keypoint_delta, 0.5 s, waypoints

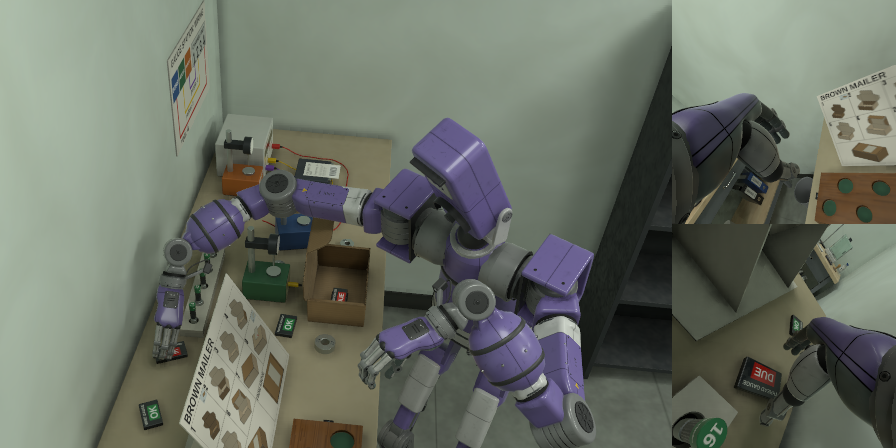R -344 1370 1238, -24 97 -5, 12 -2 -99, 94, tips 15 -7 124, 21 101 125, 4 102 125, -12 101 122. L 132 1047 882, -34 93 -15, 85 37 38, 40, tips 15 -19 125, 21 -74 125, 4 -74 125, -12 -75 121. Base. Camera 1425, 3 62 78, 100 -5 0

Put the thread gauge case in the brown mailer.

R505503507466493476512497496t500499500m500500500r500500500 L500500500496498499504501502i500501501m500500500r500500500 B500500500
